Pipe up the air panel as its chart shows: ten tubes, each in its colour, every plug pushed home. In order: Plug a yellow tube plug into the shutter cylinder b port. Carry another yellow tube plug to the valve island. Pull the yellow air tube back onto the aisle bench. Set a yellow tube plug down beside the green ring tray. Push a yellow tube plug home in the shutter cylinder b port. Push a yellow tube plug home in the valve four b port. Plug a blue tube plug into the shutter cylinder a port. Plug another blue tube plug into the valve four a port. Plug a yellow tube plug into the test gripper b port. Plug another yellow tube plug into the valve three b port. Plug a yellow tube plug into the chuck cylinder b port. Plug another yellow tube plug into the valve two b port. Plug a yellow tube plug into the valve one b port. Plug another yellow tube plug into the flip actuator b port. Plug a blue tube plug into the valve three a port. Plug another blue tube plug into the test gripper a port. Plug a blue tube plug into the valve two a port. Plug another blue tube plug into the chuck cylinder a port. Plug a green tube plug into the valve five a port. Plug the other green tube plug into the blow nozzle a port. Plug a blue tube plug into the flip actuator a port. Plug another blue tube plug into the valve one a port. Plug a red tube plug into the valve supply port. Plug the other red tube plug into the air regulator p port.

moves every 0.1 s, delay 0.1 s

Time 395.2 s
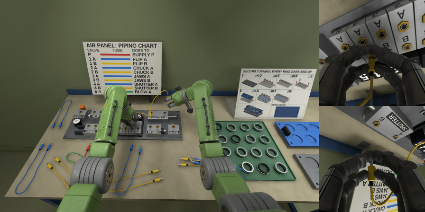C546 R515652404458574552424502435000t519496647i518507648m482511647r482487647e548631299 L459671382507598521409498541000t518504645i518494645m482489646r482511645e454620293 E500546

L499511498r500464478
L499511498m500536478
hold
hold
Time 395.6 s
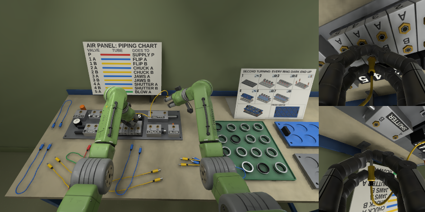C546 R515652404458574552424502435000t519496647i518507648m482511647r482487647e548631299 L459673382507597522409498541000t518503645i518494645m482489645r482511645e454621294 E500546

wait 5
L500509498
L500511498
L500511498
L500511498
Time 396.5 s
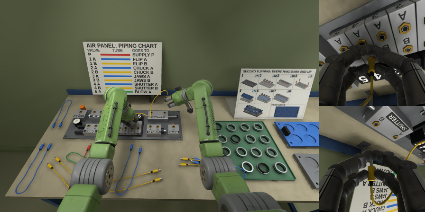C545 R515652404458574552424502435000t519496647i518507648m482511647r482487647e548631300 L459673382507597522409497541000t518503645i518494645m482489645r482511645e454621294 E500546

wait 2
L500509498
L500507498
L500505498
L500503498
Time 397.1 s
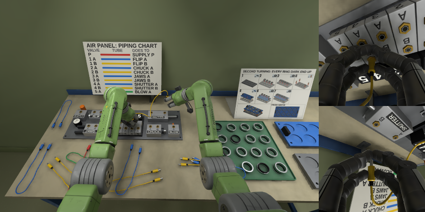C545 R515652404458574552424502435000t519496647i518507648m482511647r482487647e548631299 L459673382507597522409498541000t518503645i518494645m482489645r482511645e454621293 E500546

L500501498
L500499498
L500497498
L500496498
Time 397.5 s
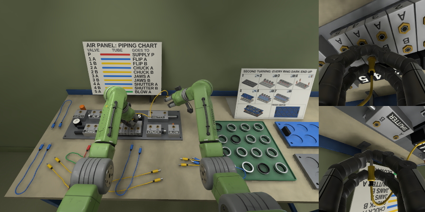C546 R515652404458575552424502435000t519496647i518507648m482511647r482487647e548631298 L459672381507598521409498541000t518503645i518494645m482489646r482511646e454620293 E500546

L500496499m500536477
hold
hold
Lr500464477
hold
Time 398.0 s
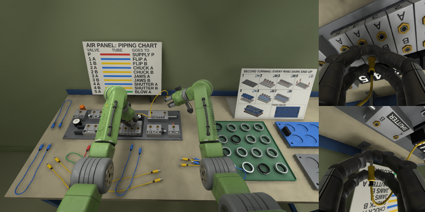C546 R515652403458575552424502435000t519496647i518507648m482511647r482487647e548631298 L459672381507598520409498541000t518503645i518494645m482489646r482511646e454620293 E500546

hold
L500498499
Lt500478486i500533478m500536478
Lt500486491i500523485m500527485r500473485
Lt500502498i500504496m500508495r500492495
L501499498t500514501i500489501m500494500r500506500
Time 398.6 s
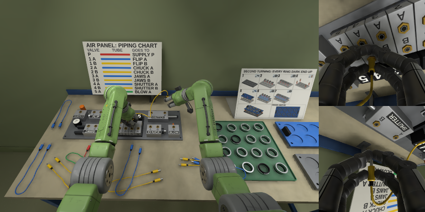C546 R515652403458574552424502435000t519496647i518507648m482511647r482487647e548631298 L459672381507598520409498541000t518504645i518494645m482489646r482511646e454620293 E500546

Lt500514502i500486502m500492501r500508501
Lm500492501r500508501
L500500498m500495501
Lm500499500r500501500
